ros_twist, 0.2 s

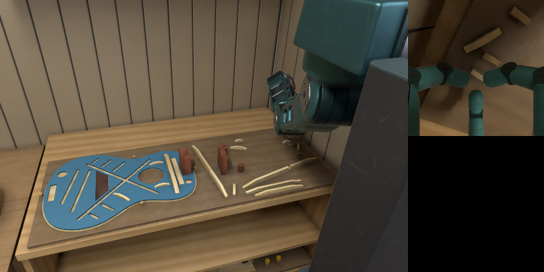R 563 -256 37, -13 0 -99, -2 100 0, 20, tips 0 -17 135, 16 9 134, -16 9 135. Base. Camera -330 361 665, 82 -24 -52, -28 -96 0

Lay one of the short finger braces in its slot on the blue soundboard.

twist: {linear: {x: 0.000, y: -0.001, z: -0.064}, angular: {x: 0.00, y: 0.00, z: 0.00}}
gripper: {position: 0.019}
thumb: {thumb_x: 0.000, thumb_y: 0.010, thumb_z: -0.003}
index: {index_x: -0.002, index_y: -0.007, index_z: 0.000}
middle: {middle_x: 0.003, middle_y: 0.002, middle_z: 0.000}
cmd_vel: {linear: {x: 0.000, y: 0.000}, angular: {z: 0.00}}
